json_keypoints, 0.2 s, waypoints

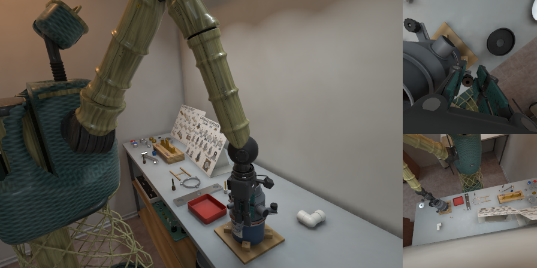R 378 -616 176, 4 2 -100, -93 -36 -4, 25. Base. Camera -88 -1032 667, 57 75 -32, 78 -62 -7
{"arm": {"points": [373.0, -617.6, 295.7, 398.6, -607.5, 176.8, 356.8, -623.7, 174.9]}, "base": [0.0, 0.0, 0.000]}

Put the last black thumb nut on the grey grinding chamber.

{"arm": {"points": [371.2, -609.6, 288.3, 390.9, -601.9, 169.1, 360.9, -613.6, 167.7]}, "base": [0.1, 0.0, 0.000]}
